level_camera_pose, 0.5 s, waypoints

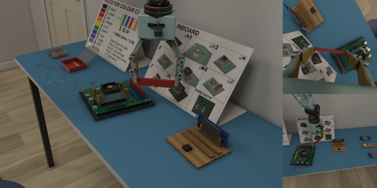R 51 490 926, 0 100 0, -99 0 17, 131. Camera 632, 0 51 86, 100 0 0
R513622481500600500401500517131

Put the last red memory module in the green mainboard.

R504623493500600501425499566122
